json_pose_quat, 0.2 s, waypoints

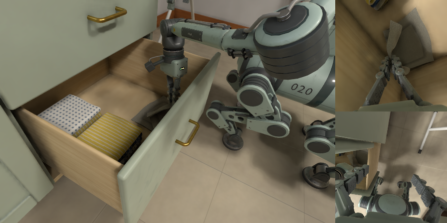R 551 73 345, 0 0 -100, 0 -100 0, 116. L 423 304 105, -18 10 -98, 88 -43 -21, 5. Camera 236 795 545, 28 -67 -68, -88 -47 10
{"right": {"position": [0.551, 0.073, 0.345], "rotation": [0.000, 1.000, 0.000, 0.000], "gripper": 0.116}, "left": {"position": [0.423, 0.304, 0.105], "rotation": [0.090, -0.845, -0.524, 0.053], "gripper": 0.005}}

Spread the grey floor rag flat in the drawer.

{"left": {"position": [0.424, 0.304, 0.105], "rotation": [0.090, -0.846, -0.524, 0.052], "gripper": 0.004}}
